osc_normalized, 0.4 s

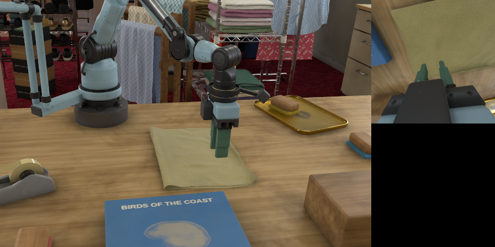R 429 -57 60, 0 1 -100, -70 71 0, 32. Camera 808 -797 495, -49 77 -41, 83 55 4

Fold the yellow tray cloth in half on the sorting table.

[-0.129, -0.505, -0.029, 0.000, 0.000, 0.000, 0.48]
